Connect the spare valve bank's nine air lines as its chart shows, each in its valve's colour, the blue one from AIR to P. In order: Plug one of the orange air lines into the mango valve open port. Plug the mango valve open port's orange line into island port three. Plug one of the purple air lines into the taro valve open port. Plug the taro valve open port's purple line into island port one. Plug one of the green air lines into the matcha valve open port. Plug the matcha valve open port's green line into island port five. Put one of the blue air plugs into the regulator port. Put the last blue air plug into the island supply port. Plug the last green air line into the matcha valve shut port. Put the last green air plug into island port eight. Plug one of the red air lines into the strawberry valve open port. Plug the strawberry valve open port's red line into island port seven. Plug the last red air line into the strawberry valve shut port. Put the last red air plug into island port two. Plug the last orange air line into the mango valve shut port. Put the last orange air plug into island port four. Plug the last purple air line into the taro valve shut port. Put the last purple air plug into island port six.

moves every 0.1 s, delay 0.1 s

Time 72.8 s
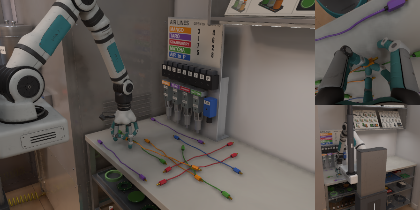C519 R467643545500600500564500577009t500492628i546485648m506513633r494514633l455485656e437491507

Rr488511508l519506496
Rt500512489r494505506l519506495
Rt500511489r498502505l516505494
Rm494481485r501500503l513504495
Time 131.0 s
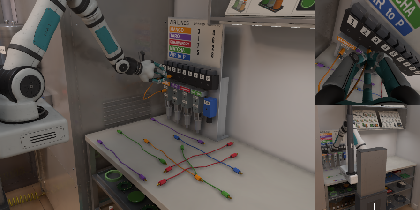C519 R512579592577533555548527417004t500489648i511497647m503506645r493510648l490496648e426482501

R503499501
R503498501
R503499501
R504499502
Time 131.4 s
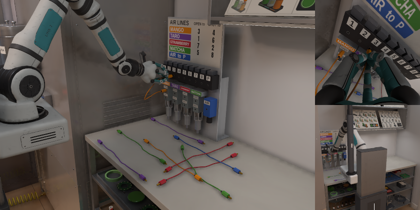C519 R514579594576531557550528418004t500489648i511497647m503506645r493510648l490496648e428483502

R505499502
R504498501
hold
hold
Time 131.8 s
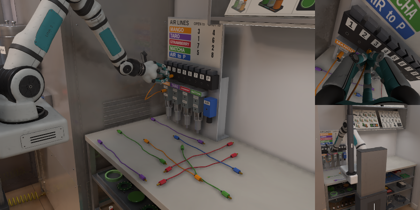C519 R515579594576531557550528418004t500489648i511497647m503506645r493510648l490496648e428484503

hold
R504499502
R507498503500500500500
R508498504
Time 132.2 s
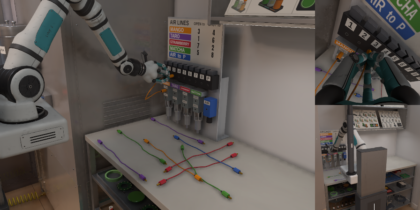C519 R515580595576531557550528418004t500489648i511497647m503506645r493510648l490496648e429484503

R509496504500500500500
R510497506500500501500m500497499l510504494
R511498506r506492495l514506491
R509498505500500500500r508489492l516507489
